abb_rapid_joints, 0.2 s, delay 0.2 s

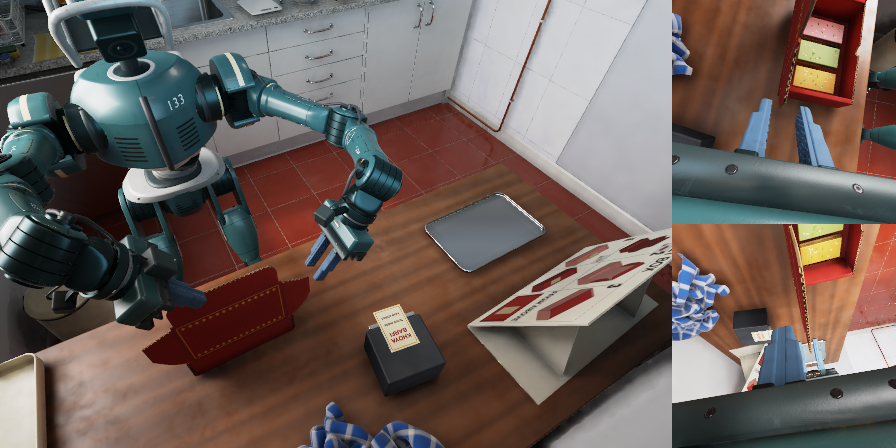R joints 108 3 -85 23 -60 96 -62, 615 -31 1148, -1 50 -86, -100 -1 0, 0. L joints 87 34 -65 60 -72 93 -61, 587 177 1053, 0 -57 -82, -100 0 0, 26. Torso joints 359. Base. Camera 963 12 1637, -58 32 -75, 47 88 1
T_ROB_R: MoveAbsJ [107.9,2.6,-85.3,23.3,-59.6,95.9,-62.5], vmax, fine, tool0;
T_ROB_R: g_MoveTo 0.0;
T_ROB_L: MoveAbsJ [87.4,34.4,-65.1,60.0,-72.2,93.2,-60.9], vmax, fine, tool0;
T_ROB_L: g_MoveTo 25.7;
Set_torso [358.7];
Set_base [0.0,0.0,0.0];

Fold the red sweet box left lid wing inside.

T_ROB_R: MoveAbsJ [106.8,4.5,-85.3,28.3,-59.8,93.5,-60.3], vmax, fine, tool0;
T_ROB_L: MoveAbsJ [85.8,34.1,-65.4,61.5,-72.7,91.2,-60.3], vmax, fine, tool0;
T_ROB_L: g_MoveTo 25.0;
Set_base [0.0,0.3,0.0];
